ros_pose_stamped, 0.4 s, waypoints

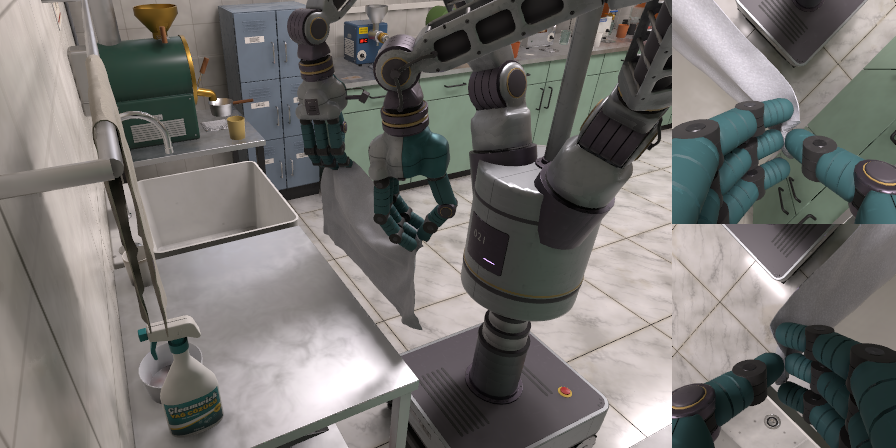R 522 -247 1167, -19 0 -98, 69 71 -14, 0, tips 0 -15 231, 37 4 233, 0 13 236, -37 5 233. L 524 156 1166, -19 1 -98, -69 71 14, 0, tips 0 16 231, 37 -3 233, 0 -12 235, -37 -5 233. Camera 1034 856 1695, -36 -78 -52, -91 42 0
right_pose: {position: {x: 0.5220, y: -0.2470, z: 1.1673}, orientation: {x: -0.380, y: -0.920, z: 0.038, w: 0.090}}
right_gripper: {position: 0.0000}
right_thumb: {thumb_x: 0.0000, thumb_y: -0.0148, thumb_z: 0.2314}
right_index: {index_x: 0.0368, index_y: 0.0040, index_z: 0.2326}
right_middle: {middle_x: 0.0000, middle_y: 0.0129, middle_z: 0.2359}
right_ring: {ring_x: -0.0368, ring_y: 0.0048, ring_z: 0.2328}
left_pose: {position: {x: 0.5242, y: 0.1564, z: 1.1663}, orientation: {x: 0.380, y: -0.920, z: -0.040, w: 0.086}}
left_gripper: {position: 0.0000}
left_thumb: {thumb_x: 0.0000, thumb_y: 0.0159, thumb_z: 0.2312}
left_index: {index_x: 0.0368, index_y: -0.0029, index_z: 0.2329}
left_middle: {middle_x: 0.0000, middle_y: -0.0121, middle_z: 0.2354}
left_ring: {ring_x: -0.0368, ring_y: -0.0049, ring_z: 0.2328}

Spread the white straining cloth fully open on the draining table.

right_pose: {position: {x: 0.5111, y: -0.2471, z: 1.1074}, orientation: {x: -0.380, y: -0.919, z: 0.042, w: 0.099}}
right_gripper: {position: 0.0003}
right_thumb: {thumb_x: 0.0000, thumb_y: -0.0071, thumb_z: 0.2280}
right_middle: {middle_x: 0.0000, middle_y: 0.0037, middle_z: 0.2323}
right_ring: {ring_x: -0.0369, ring_y: 0.0044, ring_z: 0.2326}
left_pose: {position: {x: 0.5131, y: 0.1563, z: 1.1055}, orientation: {x: 0.380, y: -0.919, z: -0.041, w: 0.095}}
left_gripper: {position: 0.0002}
left_thumb: {thumb_x: 0.0000, thumb_y: 0.0086, thumb_z: 0.2282}
left_index: {index_x: 0.0369, index_y: -0.0029, index_z: 0.2330}
left_middle: {middle_x: 0.0000, middle_y: -0.0045, middle_z: 0.2329}
left_ring: {ring_x: -0.0369, ring_y: -0.0049, ring_z: 0.2329}
